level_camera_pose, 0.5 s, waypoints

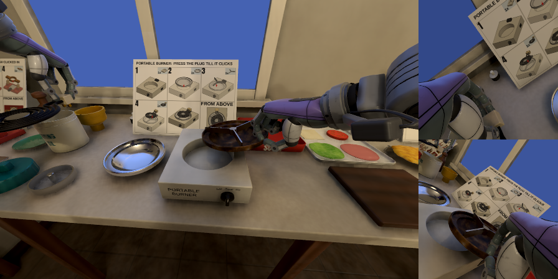R 121 180 264, -18 95 25, -51 -31 80, 0, tips 16 39 105, 19 52 108, 7 45 62, -10 42 56. L -402 105 385, -1 99 -14, -6 -14 -99, 19, tips 15 -30 124, 23 -64 125, 6 -64 124, -10 -43 56. Base. Head 3 33. Camera 298, 0 54 84, 100 0 0
R530545316482595525449469580000t500500500i500500500m500500500r500500500 L400526346499599486494486401019t500500500i500500500m500500500r500500500 B500500500 E500500

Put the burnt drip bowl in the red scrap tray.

R557546331481595526455468584001t504517489i504482486m500499500 L399526346499599486494486401004t502477492i499511497m499510496
